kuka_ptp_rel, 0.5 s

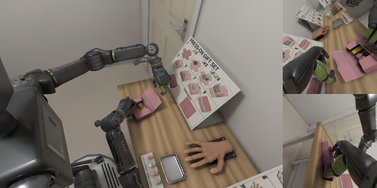R joints 44 12 -73 116 3 -68 15, 427 117 827, 59 4 -81, 36 88 30, 30, tips 16 16 107, 16 78 108, 6 44 74, -10 40 66, -21 39 59. L joints 78 25 -64 54 102 -82 -61, 592 127 887, -1 -1 -100, -5 100 -1, 30, tips 16 -16 111, 16 -78 112, 6 -44 74, -10 -40 66, -21 -40 59. Torso joints 332. Base. Camera 265 -346 1548, 27 58 -77, 90 -44 -2

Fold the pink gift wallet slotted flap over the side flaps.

R: GRIP(28.6)
L: PTP_REL {A1 -3.58, A2 -0.10, A3 0.12, A4 -0.43, A5 -1.21, A6 2.48, A7 -2.30}
L: GRIP(29.4)
L: SET_thumb({thumb_x 0.2, thumb_y 3.6, thumb_z -8.2})
L: SET_index({index_x -0.5, index_y -4.6, index_z -3.9})
L: SET_middle({middle_x 0.0, middle_y 0.0, middle_z 2.6})
L: SET_ring({ring_x 0.0, ring_y -1.0, ring_z 1.0})
